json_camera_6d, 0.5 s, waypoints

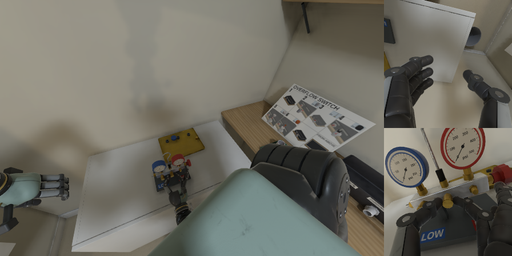R -105 259 687, -37 -67 65, 90 -7 44, 15, tips 0 -18 144, 23 83 143, 0 15 147, -23 85 143. L -450 215 404, -9 56 82, -88 34 -33, 52, tips 0 36 145, 23 -34 147, 0 -34 147, -23 -34 147. Base. Head -40 46. Camera 758, 0 -70 -72
{"right": {"position": [-0.105, 0.259, 0.687], "rotation": [0.250, -0.741, -0.624, 0.895, -0.069, 0.440], "gripper": 0.015, "thumb": [0.000, -0.018, 0.144], "index": [0.023, 0.083, 0.143], "middle": [0.000, 0.015, 0.147], "ring": [-0.023, 0.085, 0.143]}, "left": {"position": [-0.450, 0.215, 0.404], "rotation": [0.470, 0.751, -0.464, -0.878, 0.343, -0.335], "gripper": 0.052, "thumb": [0.000, 0.036, 0.145], "index": [0.023, -0.034, 0.147], "middle": [0.000, -0.034, 0.147], "ring": [-0.023, -0.034, 0.147]}, "base": [0.000, 0.000, 0.000], "head": [-0.695, 0.798]}

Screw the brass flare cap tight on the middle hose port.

{"right": {"position": [-0.105, 0.259, 0.686], "rotation": [-0.711, -0.243, -0.660, 0.598, -0.703, -0.385], "gripper": 0.021, "thumb": [0.000, -0.021, 0.144], "index": [0.023, 0.084, 0.142], "middle": [0.000, 0.017, 0.146], "ring": [-0.023, 0.085, 0.143]}, "left": {"position": [-0.449, 0.214, 0.405], "rotation": [0.470, 0.751, -0.464, -0.878, 0.344, -0.334], "gripper": 0.052, "thumb": [0.000, 0.036, 0.145], "index": [0.023, -0.034, 0.147], "middle": [0.000, -0.034, 0.146], "ring": [-0.023, -0.034, 0.147]}, "base": [0.000, 0.000, 0.000], "head": [-0.693, 0.798]}
